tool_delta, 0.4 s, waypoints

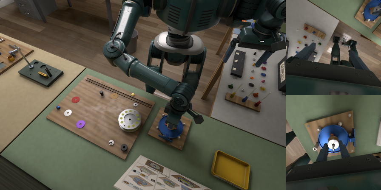R 142 622 301, 0 100 0, -44 0 -90, 34. L 390 405 456, 0 100 0, -98 0 19, 110. Base. Camera 681, 2 81 58, 100 -2 0

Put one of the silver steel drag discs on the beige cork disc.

R500500522500500500489 L500500500 B500500500
